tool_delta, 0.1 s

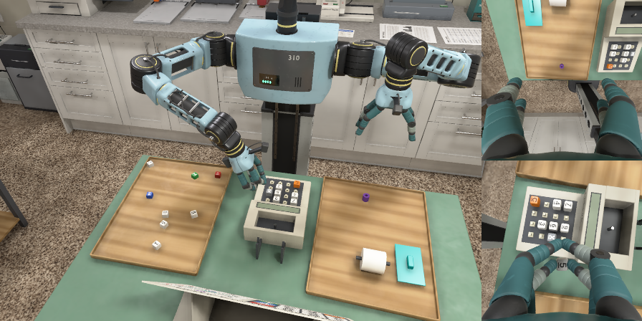R 21 801 819, 44 90 -3, -7 0 -100, 0, tips 19 -5 130, 19 6 130, -19 15 130, -19 -15 131. L 358 608 806, 0 100 0, -97 0 24, 112, tips 19 66 131, 19 -66 131, -19 -66 131, -19 66 131. Base. Camera 909, -2 66 75, 100 4 0

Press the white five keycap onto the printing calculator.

R556489529495501508501t500508496i500486493m500485494r500515494 L500500500500500500500 B500500500
